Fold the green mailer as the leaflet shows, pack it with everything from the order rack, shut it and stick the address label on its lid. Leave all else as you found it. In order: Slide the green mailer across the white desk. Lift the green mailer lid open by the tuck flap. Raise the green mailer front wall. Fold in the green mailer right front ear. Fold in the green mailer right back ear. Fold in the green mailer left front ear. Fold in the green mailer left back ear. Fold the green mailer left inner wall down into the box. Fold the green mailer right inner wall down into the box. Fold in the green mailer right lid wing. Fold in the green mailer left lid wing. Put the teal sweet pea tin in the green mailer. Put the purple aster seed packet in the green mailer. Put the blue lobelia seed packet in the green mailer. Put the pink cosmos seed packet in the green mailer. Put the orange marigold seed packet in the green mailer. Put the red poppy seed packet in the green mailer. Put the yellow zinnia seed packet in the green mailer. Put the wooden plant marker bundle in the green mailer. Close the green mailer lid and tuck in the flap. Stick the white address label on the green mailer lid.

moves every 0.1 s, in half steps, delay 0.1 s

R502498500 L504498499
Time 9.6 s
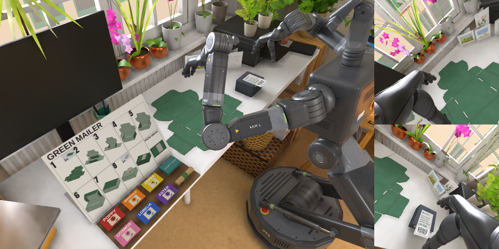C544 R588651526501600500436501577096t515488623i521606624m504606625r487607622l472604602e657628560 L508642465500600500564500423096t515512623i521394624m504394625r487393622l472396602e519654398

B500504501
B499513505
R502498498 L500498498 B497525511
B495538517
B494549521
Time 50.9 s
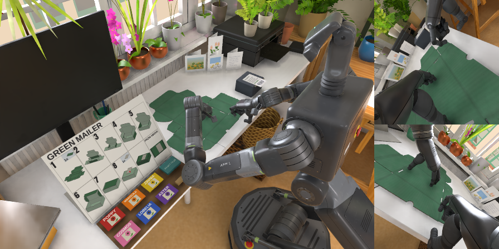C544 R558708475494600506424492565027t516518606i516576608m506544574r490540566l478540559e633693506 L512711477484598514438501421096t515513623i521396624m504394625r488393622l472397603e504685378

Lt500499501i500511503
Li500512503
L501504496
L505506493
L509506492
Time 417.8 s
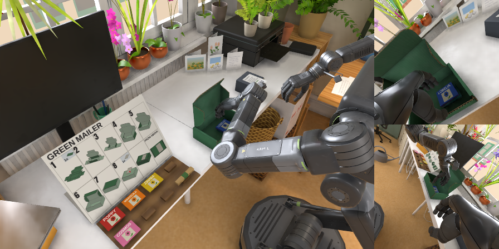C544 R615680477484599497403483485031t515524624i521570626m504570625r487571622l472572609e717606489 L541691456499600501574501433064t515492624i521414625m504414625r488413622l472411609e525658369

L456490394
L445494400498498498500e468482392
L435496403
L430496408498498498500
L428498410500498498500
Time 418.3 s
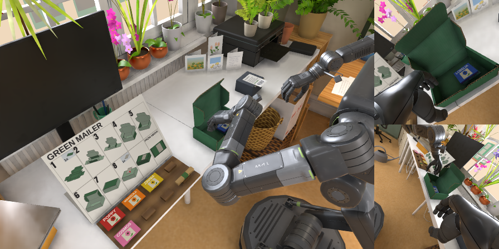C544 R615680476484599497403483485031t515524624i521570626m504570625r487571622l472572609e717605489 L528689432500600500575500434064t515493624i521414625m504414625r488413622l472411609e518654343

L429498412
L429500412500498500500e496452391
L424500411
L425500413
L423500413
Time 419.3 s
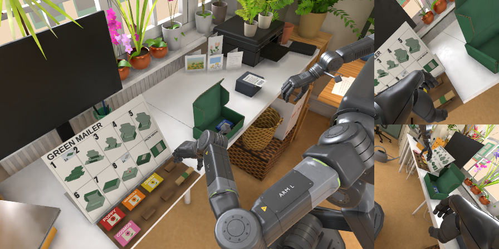C544 R614679476484599498403484485031t515524624i521570626m504570625r487571622l472572609e717605489 L493690392500600500575500434064t515493624i521414625m504414625r488413622l472411609e523630298

L421506414
L423504415
L421504416
L419504416
L420506420
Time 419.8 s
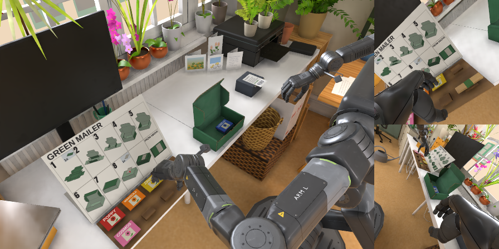C544 R614679476484599498403484485031t515524624i521570626m504570625r487571622l472572609e717605489 L476691373500600500576500434064t515493624i521414625m504414625r488413622l472411609e528621291

L420506420
L422506422
L422508420
L422512420
L426522423
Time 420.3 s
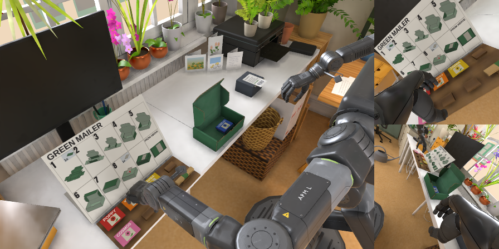C544 R614679476484599498403484485031t515524624i521570626m504570625r487571622l472572609e717605489 L455693352501600501576500435064t515493624i521414625m504414625r488413622l472411609e529619289

L434532430
L450544445
L470554466
L488556486498500500500e489526520
L496550499
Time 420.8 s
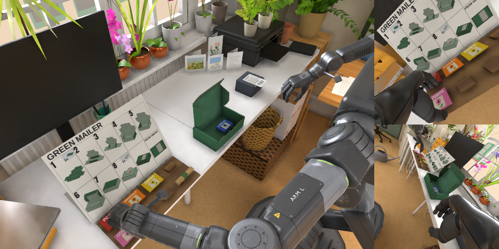C544 R614679476484599498403484485031t515524624i521570626m504570625r487571622l472572609e717605489 L445702341501600501576500435064t515493624i521414625m504414625r488413622l472411609e527624292

L496532503
hold
hold
hold
hold
L500498502
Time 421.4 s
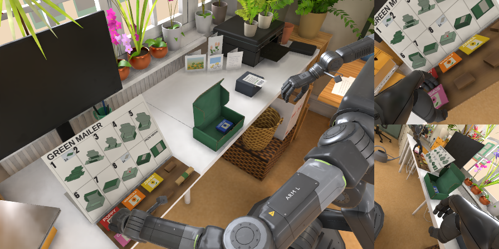C544 R614679476484599498403484485031t515524624i521570626m504570625r487571622l472572609e717605489 L444708341501600500576500435064t515493624i521414625m504414625r488413622l472411609e526628295

L501498504
L501498506
hold
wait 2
L502496502t500495500i500505500m500505500r500505500l500505500
L504494501
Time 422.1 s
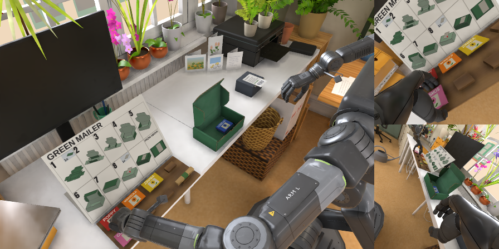C544 R614679476484599498403484485031t515524624i521570626m504570625r487571622l472572609e717605489 L445708341501600500576500435062t515492624i521415625m504415625r488414622l472412609e526628295

Lt500495500i500505500m500505500r500505500l500504500
Lt500496500i500505500m500505500r500505500l500504500
Lt500496500i500505500m500505500r500505500l500505500
Lt500496500i500505500m500505500r500505500
Lt500501500i500505500m500501500r500505500l500504500
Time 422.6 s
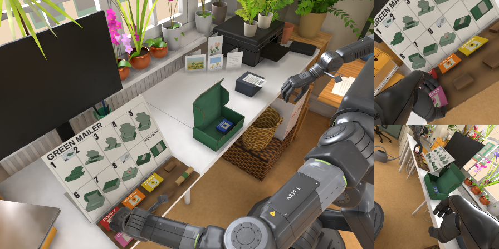C544 R614679476484599498403484485031t515524624i521570626m504570625r487571622l472572609e717605489 L445708341501600500576500435049t515486625i521423625m504422625r488423622l472420609e526627294

Lt500496500i500501500r500505500l500505500
Lt500490499i500503500m500501500r500501499
L500488502500500502500t501483498i500505499m500503499r500502499
L500468502
L507444507t500484498i500509499m500506499r500501500l500502500
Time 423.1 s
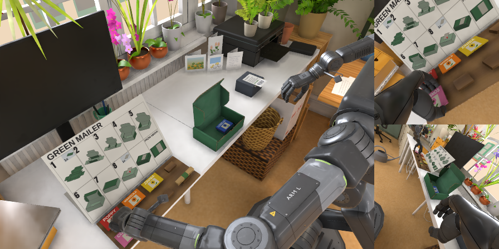C544 R614679476484599498403484485031t515524624i521570626m504570625r487571622l472572609e717605489 L445706341500600500576500435047t516484624i521423625m504422625r487425621l472425609e526626293

L517426515t500485498r500501500
L534428535i499510499
L554440556
L569460574
L577474585
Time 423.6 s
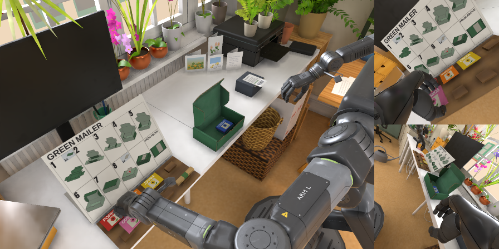C544 R614679476484599498403484485031t515524624i521570626m504570625r487571622l472572609e717605489 L454691350499600500576501435046t515484625i521423626m504423625r487425621l472427609e529617288

L577484587
L579492586
L579494584502502500500
L579496584
L577496585
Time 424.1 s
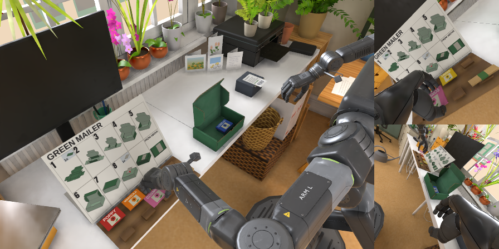C544 R614679476484599498403484485031t515524624i521570626m504570625r487571622l472572609e717605489 L471689368499600500575501434046t515484625i521423626m504423625r487425621l472427609e529617288

L577498587500500498500
L577498587
L577496583
L579496584500502500500e473544547
L577496585
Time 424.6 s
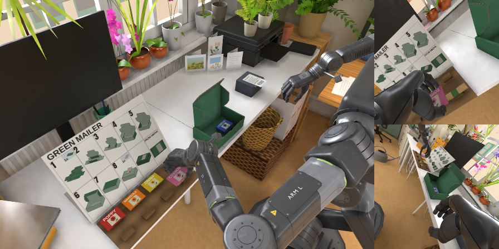C544 R614679476484599498403484485031t515524624i521570626m504570625r487571622l472572609e717605489 L489689388500600501575501434046t515484625i521423626m504423625r487425621l472427609e525626295

L577498589t499485498
L577498589
L576500589
L577500589
L576500589500502500500e484554602
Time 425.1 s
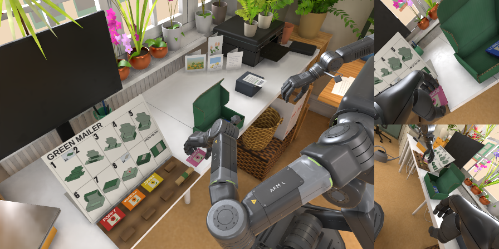C544 R614679476484599498403484485031t515524624i521570626m504570625r487571622l472572609e717605489 L508688409499600501575501434047t514484625i521423626m504423625r487425621l472427609e519639311

L575502587
L573502587
L571502586
L565500587
L561502589e515528613
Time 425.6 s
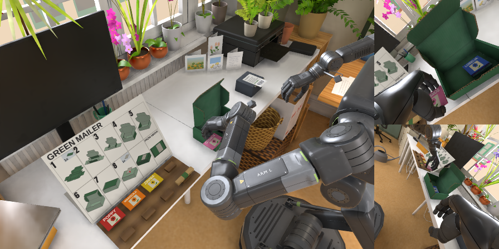C544 R614679476484599498403484485031t515524624i521570626m504570625r487571622l472572609e717606489 L527689432499600500574501433046t514484625i521423626m504423625r487425621l472427609e518653342

L543510590
L513520593
L487542581
L476564561t501485497i500509498
L480576536e517518515
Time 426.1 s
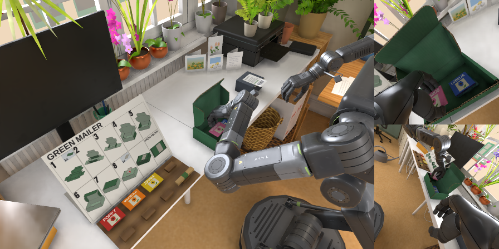C544 R615680477484599497403484485031t515524624i521570626m504570625r487571622l472572609e717606489 L531694451500600500574500433046t514484625i521423626m504423625r487425621l472427609e522657359

L485572517
L492560503
L496546499
L498532498
hold
